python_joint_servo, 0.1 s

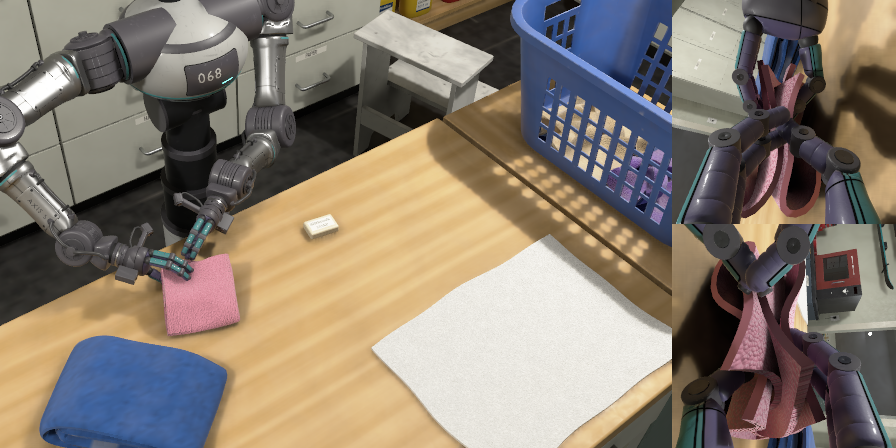R joints 114 69 29 98 -123 33 34, 414 -248 49, 73 66 -19, 20 6 98, 11, tips 0 -17 97, 8 6 98, -8 5 98. L joints 32 -15 130 77 -162 -25 16, 377 -216 46, 55 -83 -11, -32 -8 -94, 0, tips 0 2 95, 8 -2 96, -8 -1 97. Torso joints 299. Camera 1234 -649 1076, -53 46 -71, 61 79 5
right.servo_j([1.984, 1.205, 0.514, 1.706, -2.144, 0.571, 0.586])
right.gripper.move(0.011)
right.move_thumb(0.000, -0.017, 0.097)
right.move_index(0.008, 0.006, 0.098)
right.move_middle(-0.008, 0.005, 0.098)
left.servo_j([0.558, -0.270, 2.265, 1.352, -2.829, -0.443, 0.286])
left.gripper.move(0.000)
left.move_thumb(0.000, 0.002, 0.095)
left.move_index(0.008, -0.002, 0.096)
left.move_middle(-0.008, -0.001, 0.097)
torso.move(0.299)

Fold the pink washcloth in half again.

right.gripper.move(0.000)
right.move_thumb(0.000, -0.011, 0.095)
right.move_index(0.008, -0.001, 0.095)
right.move_middle(-0.008, -0.001, 0.095)
left.servo_j([0.575, -0.276, 2.264, 1.328, -2.819, -0.433, 0.285])
left.move_thumb(0.000, -0.001, 0.094)
left.move_index(0.008, 0.000, 0.095)
left.move_middle(-0.008, 0.004, 0.095)
